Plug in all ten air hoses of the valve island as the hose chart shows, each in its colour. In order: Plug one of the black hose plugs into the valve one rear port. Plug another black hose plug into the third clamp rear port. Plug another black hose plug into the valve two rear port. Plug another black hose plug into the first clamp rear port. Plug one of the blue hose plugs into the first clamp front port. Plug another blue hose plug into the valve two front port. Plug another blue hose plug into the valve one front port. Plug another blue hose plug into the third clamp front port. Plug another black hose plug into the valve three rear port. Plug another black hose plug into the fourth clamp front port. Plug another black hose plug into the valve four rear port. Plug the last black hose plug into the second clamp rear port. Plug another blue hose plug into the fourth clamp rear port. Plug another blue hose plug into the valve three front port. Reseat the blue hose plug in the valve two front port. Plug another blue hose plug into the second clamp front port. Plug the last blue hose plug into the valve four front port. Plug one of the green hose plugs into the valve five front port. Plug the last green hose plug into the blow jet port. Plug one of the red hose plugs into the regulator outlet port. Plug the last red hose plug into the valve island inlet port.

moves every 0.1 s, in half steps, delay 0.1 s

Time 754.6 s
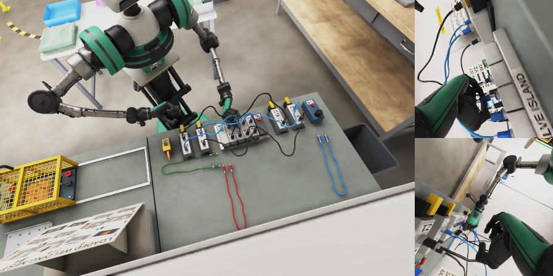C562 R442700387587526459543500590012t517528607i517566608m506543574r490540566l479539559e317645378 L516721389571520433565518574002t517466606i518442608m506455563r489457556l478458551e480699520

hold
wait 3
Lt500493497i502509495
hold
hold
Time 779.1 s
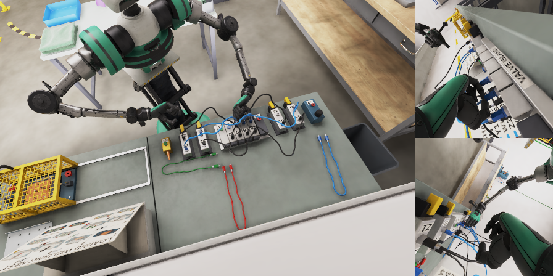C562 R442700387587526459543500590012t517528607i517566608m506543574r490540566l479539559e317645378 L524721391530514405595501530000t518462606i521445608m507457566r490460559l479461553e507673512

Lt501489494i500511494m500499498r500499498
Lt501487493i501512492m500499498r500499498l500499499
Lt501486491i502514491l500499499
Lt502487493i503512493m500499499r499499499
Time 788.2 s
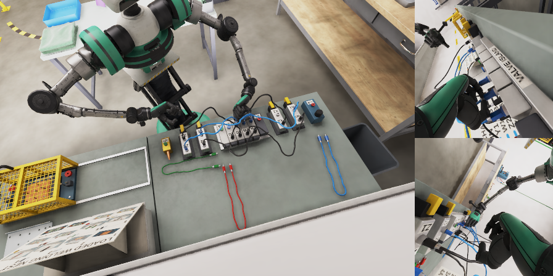C562 R442700387587526459543500590012t517528607i517566608m506543574r490540566l479539559e317645378 L524721390530514406595500530000t518462605i519443607m507456565r490459558l478459552e507674511

Lt501488494i502510495m500499498
Lt501486492i501512493
Lm500499499r500499499
Lt501490495i500510495
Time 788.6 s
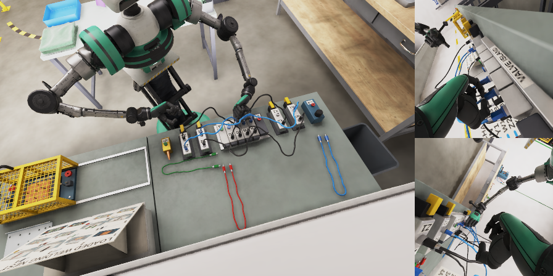C562 R442700387587526459543500590012t517528607i517566608m506543574r490540566l479539559e317645378 L524721390529514405595501530000t519461605i522444607m507455563r490458557l478458551e507674511

Lt500493497i498507497m500500502r500499501l500501501
Lt499496498i497504498m500501503r500500502l501501502
Lt499497499i498503499m500501504r500501503l501501503
Lm500501504r500501503l501501503
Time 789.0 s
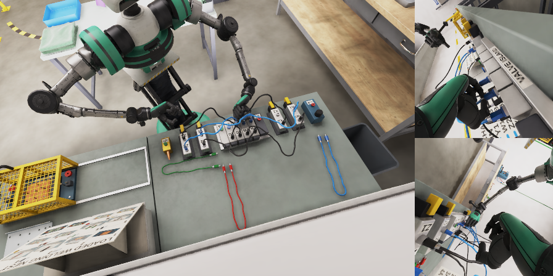C562 R442700387587526459543500590012t517528607i517566608m506543574r490540566l479539559e317645378 L524721390530514405595501530000t517461606i519443607m507456566r490458558l479459553e507674511

hold
Lt501496498i501504498m500500503r500501502l500501502
L502498499t501495498i501505498l500500501
L502494499t501494497i501506497
L502492499m500500499
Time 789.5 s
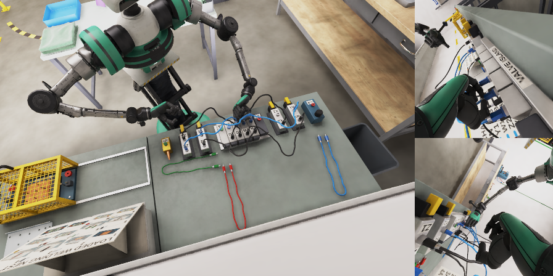C562 R442700387587526459543500590012t517528607i517566608m506543574r490540566l479539559e317645378 L524721390530514406595500530000t518461606i519443608m507456569r490459561l479460556e507674512

L501490497t500497498i500504498
L501488497m499500500
L499486498
L499486498
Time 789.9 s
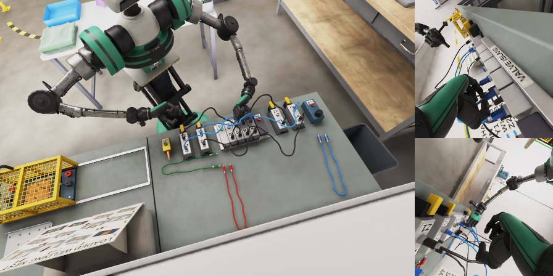C562 R442700387587526459543500590012t517528607i517566608m506543574r490540566l479539559e317645378 L525720390530514406595500530000t519462606i519444607m506456569r490459561l479460556e507673512

hold
L499494498m500500501r500500501l500500501
L499494498t499496499
Lt500495498i501504498
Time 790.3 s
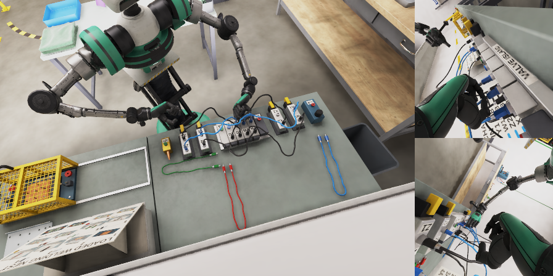C562 R442700387587526459543500590012t517528607i517566608m506543574r490540566l479539559e317645378 L524719390530514406595500530000t519461605i519444607m506456569r490459562l479460556e507673513

Lm500500499r500499499l500500499
Lt499494497i501505497
Li501506497
Lt500493497m500500499r500500499
Lt500493496i501507497l500500499
Lt500492496i501507496m500500499r500500499
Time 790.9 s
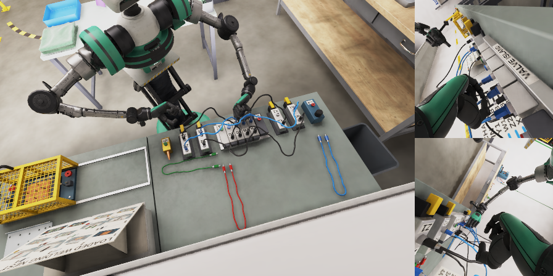C562 R442700387587526459543500590012t517528607i517566608m506543574r490540566l479539559e317645378 L524719390530514406595500530000t519461606i519445607m506456568r490459561l478460555e507673513

Lt500491495i501508496m500500499
Lr500500499
Lt500492495
L500498500t499497498i500503498m500500502r500500502l501500502
L500502500t499502500i500498500m500500505r499500504l500500503
L500506500t499504501i500496501m500500505l500500503
L498510501t498505501i499496501m500500505r500500502l500500503
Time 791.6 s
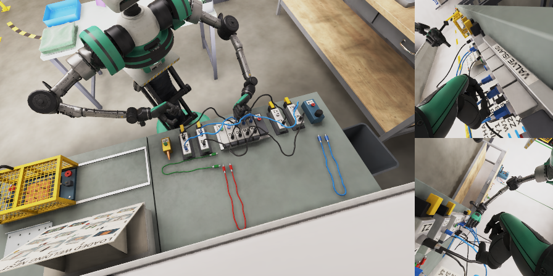C562 R442700387587526459543500590012t517528607i517566608m506543574r490540566l479539559e317645378 L525719390530513405595501530000t519462605i519443607m506457571r490459563l478460557e507673512

L498514501m500500502r500500502
L498512501m500500502
L499508503i500501500l500501501
Lt501500500r500501501
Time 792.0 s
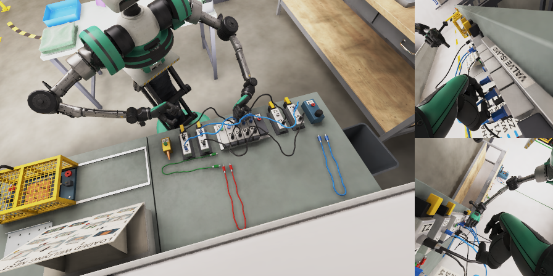C562 R442700387587526459543500590012t517528607i517566608m506543574r490540566l479539559e317645378 L524721390530514405595500530002t517465606i518441608m506457574r490459565l479460559e507674512

hold
L502500499
Lt501500501
hold
Lt500498500i500503500
Lt500501500i500505500
Li501505500
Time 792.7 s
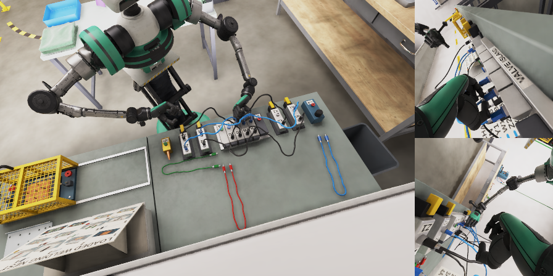C562 R442700387587526459543500590012t517528607i517566608m506543574r490540566l479539559e317645378 L524721390530514406595500530000t517464607i518442608m506457574r490460566l478461560e506674512

Lt501498498i501503498
Lt501490495i501507495m500500497r500500498l501499498
Lt502484491i503512491r500500497
Lt502483491i503514491m500500497l501499497
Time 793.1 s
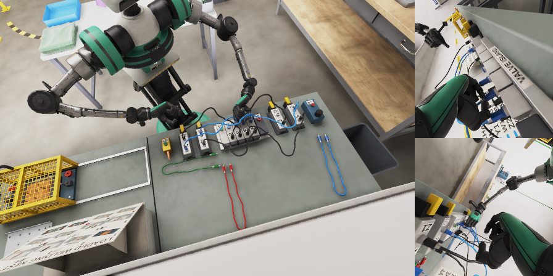C562 R442700387587526459543500590012t517528607i517566608m506543574r490540566l479539559e317645378 L524721390530514406595500530000t518463605i519444607m506457573r490460565l479461559e506674512

Lt501489494i502511494m500500497r500500497
Lt501489494m500500497r500500497l500500498
Lt502487492i502513492m500500497l500500498
Lt501485491i500515491m500500497r500500497l500500498
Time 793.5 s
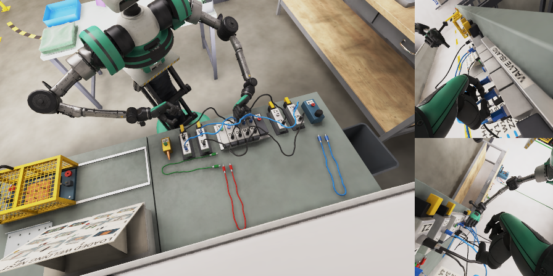C562 R442700387587526459543500590012t517528607i517566608m506543574r490540566l479539559e317645378 L524721390530514405595501530000t519462605i522445607m506457570r490460562l479460556e507674512

Lm500500497l500499498
Lm500500497r500499497l500499498
Lt502484491m500500497l500499498
hold
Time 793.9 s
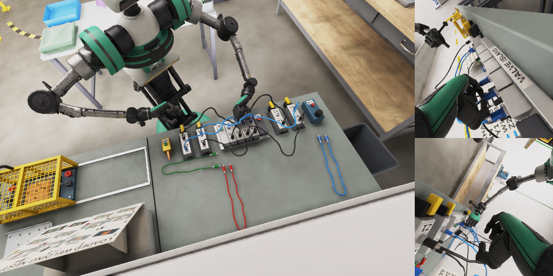C562 R442700387587526459543500590012t517528607i517566608m506543574r490540566l479539559e317645378 L524721390530514405595501530000t518462605i519445607m506457565r490459558l478459553e507674512

Li503515490m500499498r500499498l500499498
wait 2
L500498500m500499499r500498499
L500496500
L500492500t502486492i503514492
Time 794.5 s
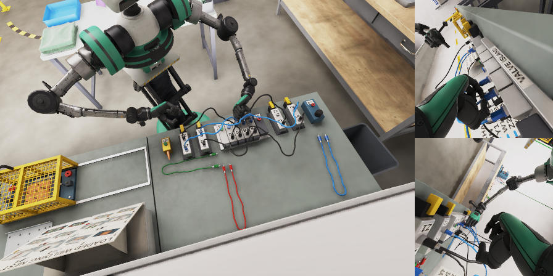C562 R442700387587526459543500590012t517528607i517566608m506543574r490540566l479539559e317645378 L524721391530514406595500530000t518461605i519445607m506455563r490457556l478458551e507674512

L500490500t501490495i502510495
L499488498t501492496i502508496
L499486498t501493497i501508496
L500488500t499496498i498505497m500501502r500501501l501501501
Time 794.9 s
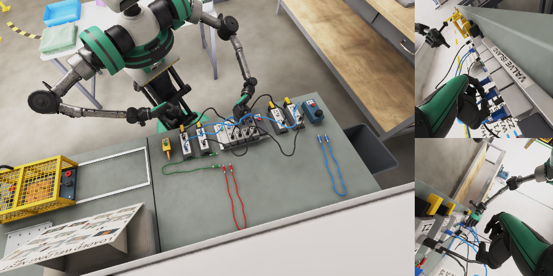C562 R442700387587526459543500590012t517528607i517566608m506543574r490540566l479539559e317645378 L524720391530514406595500530000t519462606i521445608m506455562r490457556l478458551e507673513

L500486500i499504498m500501504r500502503l501501503
Lm500501505r500502504l501502504
L499488498m500500505r500501504
Lr500500503l500501502
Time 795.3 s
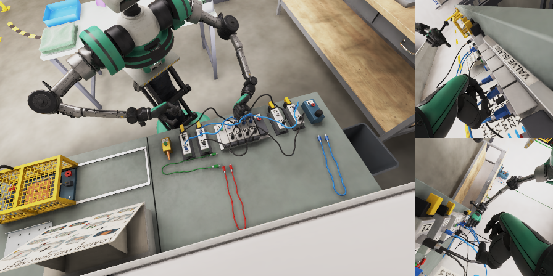C562 R442700387587526459543500590012t517528607i517566608m506543574r490540566l479539559e317645378 L524719391530514406595500530000t519462606i519445608m506456567r490459559l479460554e507673513

Lt499495497i501505497m500500502
Lt499494497
Li501506497
Lt499493497m500500499
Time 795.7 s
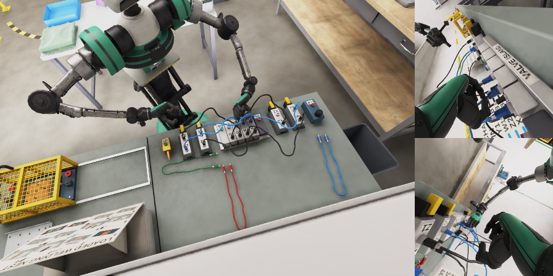C562 R442700387587526459543500590012t517528607i517566608m506543574r490540566l479539559e317645378 L524719390530514406595500530000t520462606i520445607m506456569r490459561l479460555e507673513

Lt499493496i501507496r500500499
Lt499492496i501508496l500499499
Lt499491495m500500499
Li501509495
Lt499490494m500500499r500500499
L500494500i501510494m500500499l500500499
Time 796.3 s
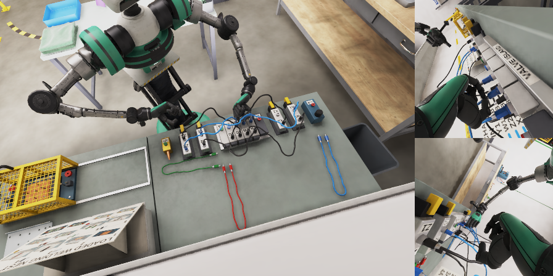C562 R442700387587526459543500590012t517528607i517566608m506543574r490540566l479539559e317645378 L524719390530514405595501530000t520462606i521445608m506456568r490459560l478459554e507673513

Lt499489494i500511494
L500494500t499488493i500511493m500500499r499499499
L500492500i502511493m500500499
L500490500t500487492i503512493m500500498r500499499l500500499
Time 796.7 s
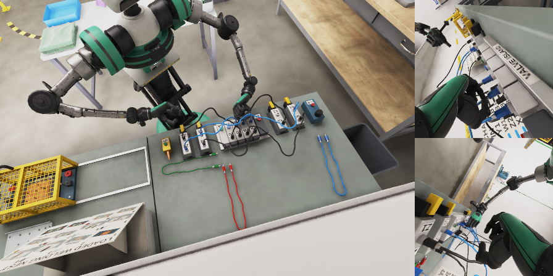C562 R443700387587526459543500590012t517528607i517566608m506543574r490540566l479539559e317645378 L524719390530514406595501530000t519461606i519446607m506456566r490458559l478459554e507673513

Lt500486492r500500499
L498490501t500486491i503513492
Lt500485491m500499499r500500499l501499499
L500492500t500484490i503514491r500499499
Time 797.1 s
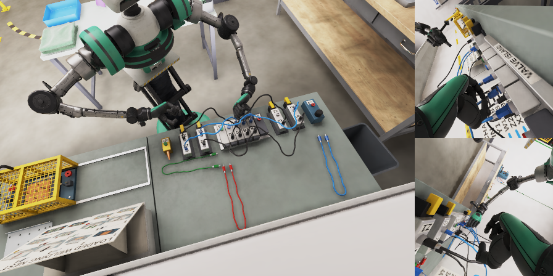C562 R443700387587526459543500590012t517528607i517566608m506543574r490540566l479539559e317645378 L524718390530513405595501530000t519461606i519446607m506456565r490458558l478459553e507672513

Lr500499498
Lt501483489i504515490m500500499l500500499
hold
Lm500500499
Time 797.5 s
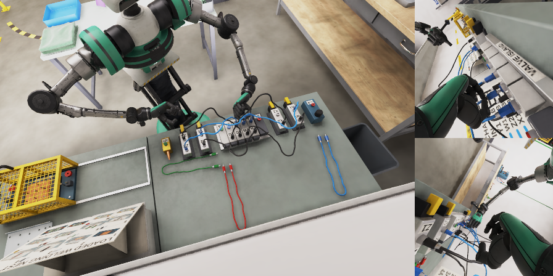C562 R442700387587526459543500590012t517528607i517566608m506543574r490540566l479539559e317645378 L524717390530513405595501530000t519461607i519446608m507455564r490457556l478459551e508672513

hold
hold
L498502501
hold
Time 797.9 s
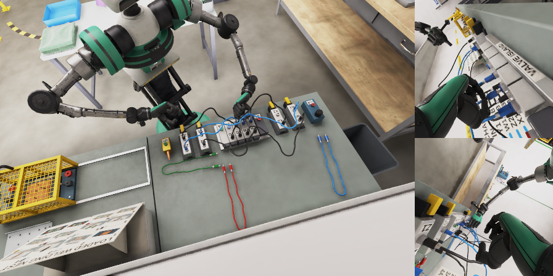C562 R442700387587526459543500590012t517528607i517566608m506543574r490540566l479539559e317645378 L524717390530514406595500530000t519461607i519446608m507455563r490457556l478459551e508672513

L496502501
L496502501
L496502501
hold
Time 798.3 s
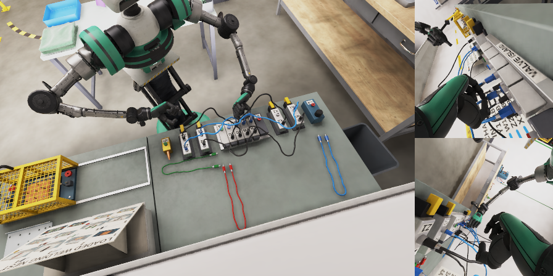C562 R442700387587526459543500590012t517528607i517566608m506543574r490540566l479539559e317645378 L524717390530514406595500530000t519461607i519446608m507455563r490457556l478459551e508672514

hold
hold
L498498501
hold
L500496500t501485490i503514491m500500499
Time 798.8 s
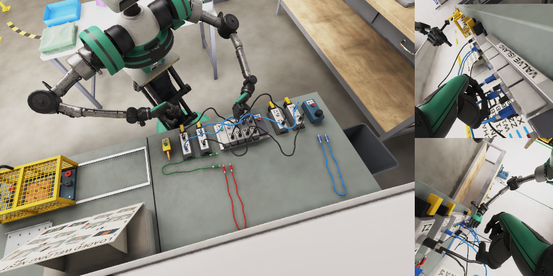C562 R442700387587526459543500590012t517528607i517566608m506543574r490540566l479539559e317645378 L523717391530514406595500530000t519461607i519446608m507455563r490457556l478459551e508672514

hold
hold
hold
hold
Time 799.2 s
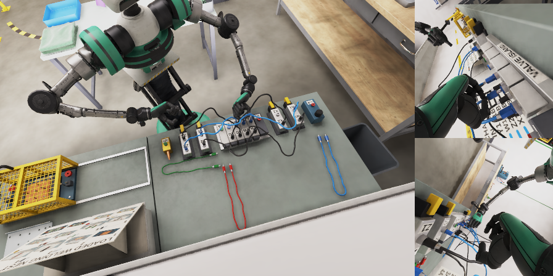C562 R442700387587526459543500590012t517528607i517566608m506543574r490540566l479539559e317645378 L524717390530514406595500530000t519461607i519446608m507455562r490457556l478459551e508672514

L500500500t500485491
hold
L499502498
L499504498
L500506500
L501508502
L499510503
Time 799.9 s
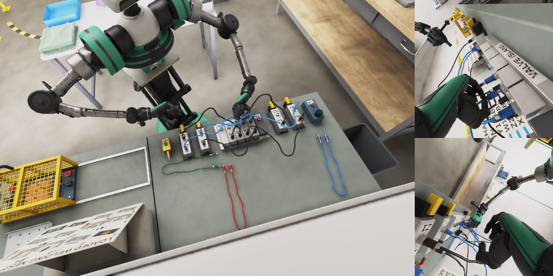C562 R442700387587526459543500590012t517528607i517566608m506543574r490540566l479539559e317645378 L524717390530514405595501530000t519461607i519446608m507455562r490457556l478459551e507672513

L499510503t500487492i502512493
Lt501485490i503514491
Lt501483489i503516490
L500500500t501482488i503516489
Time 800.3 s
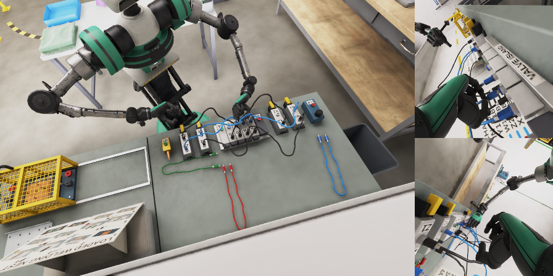C562 R442700387587526459543500590012t517528607i517566608m506543574r490540566l479539559e317645378 L523718390530513405595500530000t519461607i519446608m507455562r490457556l478459551e507673513

hold
hold
hold
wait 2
L501502502t500486491i503513492r500499498l500499499
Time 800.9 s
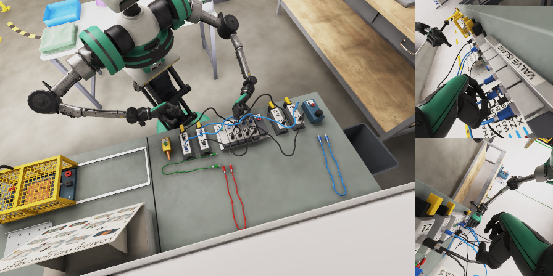C562 R442700387587526459543500590012t517528607i517566608m506543574r490540566l479539559e317645378 L523718390530514406595500530000t519461607i519446608m507455562r490457556l478459551e507672513

L503508501t500491495i502509495m500499499
L503514501i502508495
L501518502t500489494i502510494m500499500
L501518502t500487492i501512492m500500501r500500501
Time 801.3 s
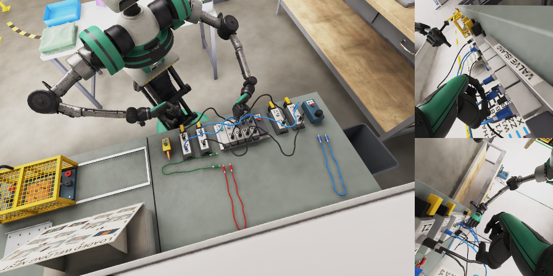C562 R442700387587526459543500590012t517528607i517566608m506543574r490540566l479539559e317645378 L524719390530513405595500530000t518461607i520446609m507454561r490456555l478458550e507673513

L501520502t502486491i502513491
L501520502t503484490i503515490
L501520502t504483489i504516489
L501522502t504482488i504517488
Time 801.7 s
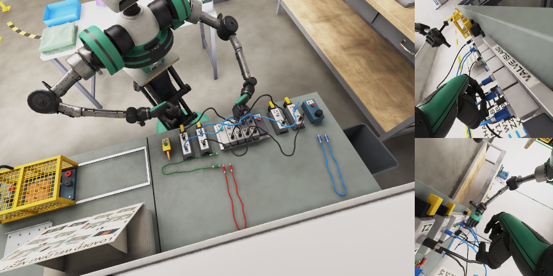C562 R442700387587526459543500590012t517528607i517566608m506543574r490540566l479539559e317645378 L524719390530513405595501530000t515461607i519446609m507454562r490456556l478458550e507674512

L502522503
L502522503
hold
hold
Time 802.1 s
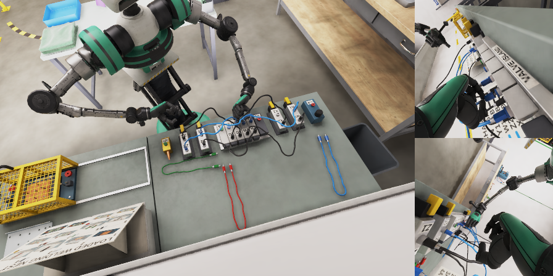C562 R442700387587526459543500590012t517528607i517566608m506543574r490540566l479539559e317645378 L523720390529513405595501530000t513460606i519445609m507454562r490456556l478458550e506674512

hold
L503514505t506484490i503516489m500501501r500501500l501501501
L503508505t505492494i502509493m500501504r500501502l500500503
L505502504t504501499i500499498m500502508r500501505l501502504
L505498504t503505500i499495499m500501507r500502506l501502508
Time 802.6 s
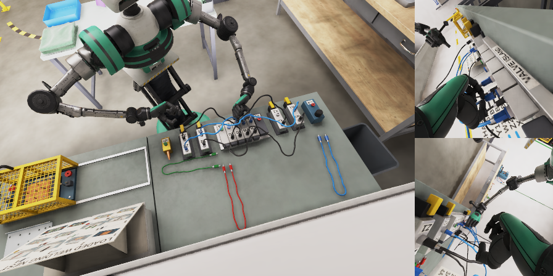C562 R442700387587526459543500590012t517528607i517566608m506543574r490540566l479539559e317645378 L523720390530514405595501530000t514461606i519445608m507456565r490457557l478458552e507674512

L504498502t504505501i499495500
L503496501t503505500i500495500m500500502r500501502l500501504
Lt501502500i500498500m500500502r500500502l500500502
Lm500500502
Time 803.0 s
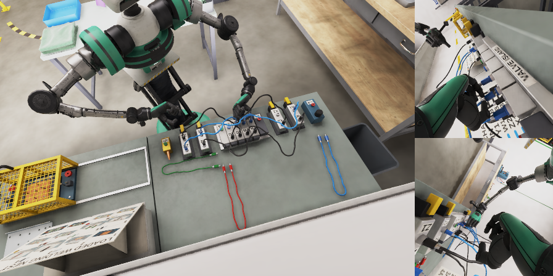C562 R442700387587526459543500590012t517528607i517566608m506543574r490540566l479539559e317645378 L524719391530514406595500530003t518466606i518440608m507456571r490459562l479461559e507673513

Li500501500m500500503r500500502l500500501
Lr500500502
hold
Lr500501501
Lr500501501
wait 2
Lt499500500
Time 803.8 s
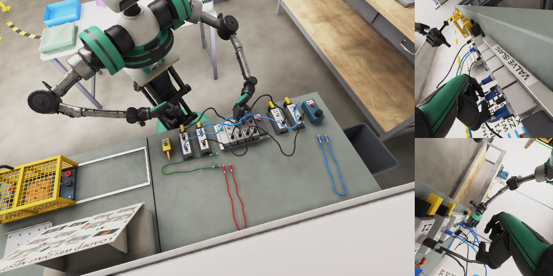C562 R442700387587526459543500590012t517528607i517566608m506543574r490540566l479539559e317645378 L524719391530514406595500530003t517466606i518440608m507457574r490460566l479461560e507673513

hold
Lt499500501
L499498496
L503498493
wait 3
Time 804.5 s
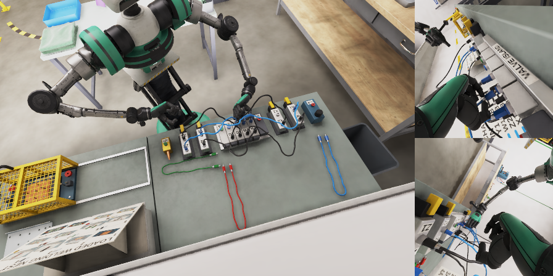C562 R442700387587526459543500590012t517528607i517566608m506543574r490540566l479539559e317645378 L525719390530514406595501530003t517466607i518440608m507457574r490460566l479461560e507673512

hold
Lt499500499
hold
Lt500497499i500503500
L499500498t500496500i500505500
hold
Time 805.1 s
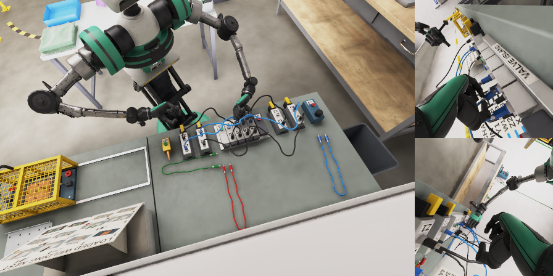C562 R442700387587526459543500590012t517528607i517566608m506543574r490540566l479539559e317645378 L525719390530514406595500530000t518464606i518442608m507457574r490460566l479461560e507673512

Lt500500501i501505500
Lt501498498i501504498
Lt501491494i502510494m500500497r500500497l500500498
Lt502484490i503515490l501500497
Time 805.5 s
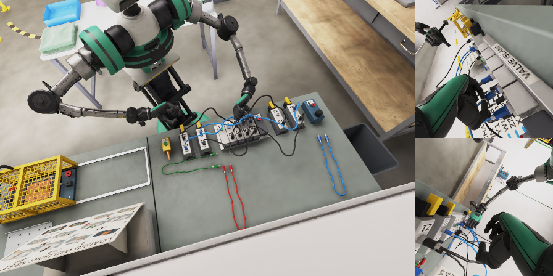C562 R442700387587526459543500590012t517528607i517566608m506543574r490540566l479539559e317645378 L524719390530514406595500530000t518463606i519445608m507457573r490460566l479461559e507673512

Lt502483490i503515490m500500497r500500497
Lm500500497r500500497l501499497
Lm500500497r500500497
Lt501486492i502513492m500500497r500500497l500500498
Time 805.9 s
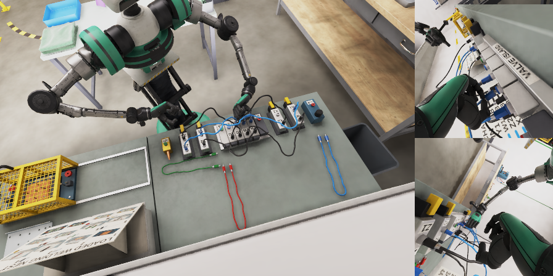C562 R442700387587526459543500590012t517528607i517566608m506543574r490540566l479539559e317645378 L524719390530514406595500530000t518462605i519446607m507456569r490460561l479460556e507673512

Lt501489494i502510494m500500497r500500497l500500498
Lt500491496i501509496m500500497r500499498l500500498
hold
Lt501490494i502510494m500499499r499498499l500499499
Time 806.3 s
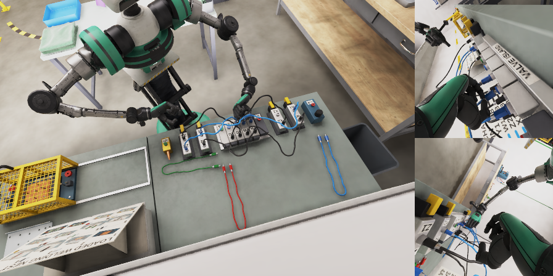C562 R442700387587526459543500590012t517528607i517566608m506543574r490540566l479539559e317645378 L524719390530514406595500530000t518462606i519445608m507456566r491459559l479460553e507673512

Lt501488494i502511493
hold
Lt501487493i501512493
hold
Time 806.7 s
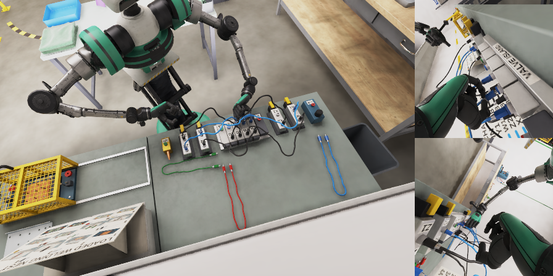C562 R442700387587526459543500590012t517528607i517566608m506543574r490540566l479539559e317645378 L524719390530514406595501530000t518462606i521446608m507456565r490458558l478459553e507673512

Lt501486492i500513492m500500499
L502500499i503514491r500499499l500500499
Lt502485491
hold
Lt502484490i503515490m500500499
L500500500
L497502502
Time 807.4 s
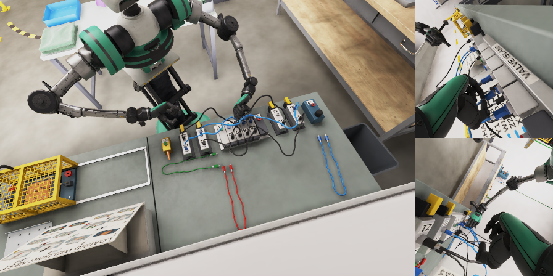C562 R442700387587526459543500590012t517528607i517566608m506543574r490540566l479539559e317645378 L524719390530514406595500530000t517462606i519446608m507455564r490457557l478459552e507673512

Li503516490m500499499r500499499l500499499
L497502502
hold
hold
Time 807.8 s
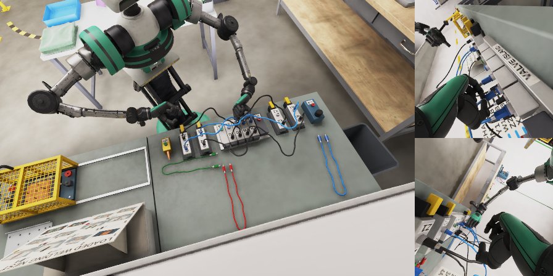C562 R442700387587526459543500590012t517528607i517566608m506543574r490540566l479539559e317645378 L524719390530514406595500530000t517462606i519446608m507455563r490457556l478458551e507673513

hold
L499506503
L499512506
L499516506
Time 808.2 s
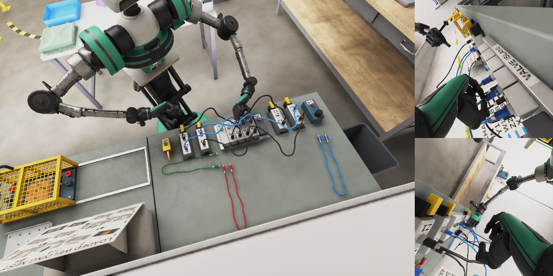C562 R442700387587526459543500590012t517528607i517566608m506543574r490540566l479539559e317645378 L524719390530513405595500530000t517462606i519446608m507455563r490457556l478458551e507673513

L499520503
L501520502t503483489i503516489r500500499
L501522502
L502522503
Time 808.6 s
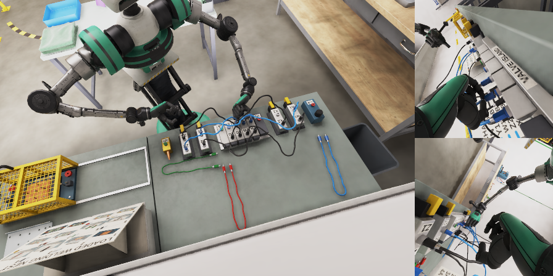C562 R442700387587526459543500590012t517528607i517566608m506543574r490540566l479539559e317645378 L523720390529513405595501530000t515461606i519446608m507455563r490457556l478458551e506674512

L502522503
L502524503
L502526503
hold
